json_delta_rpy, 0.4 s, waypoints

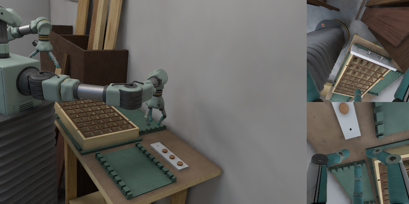R 432 -553 124, 0 0 -100, -27 96 0, 42, tips 0 -29 147, 25 14 147, -26 15 146. L 444 209 265, 0 0 -100, 89 45 0, 142, tips 0 109 127, 95 -55 129, -95 -55 129. Base. Camera -691 -1046 715, 85 38 -37, 44 -89 11

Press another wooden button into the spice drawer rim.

{"right": {"position": {"x": -40.4, "y": -95.3, "z": -44.7}, "rotation": {"roll": -0.2, "pitch": 0.1, "yaw": 0.0}, "grip": 0.30, "thumb": {"thumb_x": 0.0, "thumb_y": -0.1, "thumb_z": 0.0}, "index": {"index_x": 0.3, "index_y": 0.1, "index_z": 0.1}, "middle": {"middle_x": -0.4, "middle_y": 0.2, "middle_z": 0.2}}, "left": {"position": {"x": 0.1, "y": 0.0, "z": -0.1}, "thumb": {"thumb_x": 0.0, "thumb_y": 0.1, "thumb_z": -0.1}, "index": {"index_x": 0.9, "index_y": -0.6, "index_z": -1.0}, "middle": {"middle_x": -0.9, "middle_y": -0.6, "middle_z": -1.0}}}
